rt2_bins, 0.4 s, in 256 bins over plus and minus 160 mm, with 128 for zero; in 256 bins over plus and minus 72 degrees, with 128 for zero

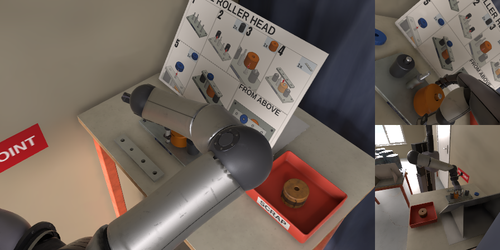R 512 -169 49, 0 0 -100, 84 -54 0, 69, tips 12 -2 104, 20 80 105, 5 80 105, -8 34 55. Base. Camera -60 -356 747, 64 19 -75, 28 -96 0

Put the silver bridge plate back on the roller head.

0 124 132 154 128 128 128 35 128 128 128 128 128 128 128 128 128 128 128 128 128 128 128
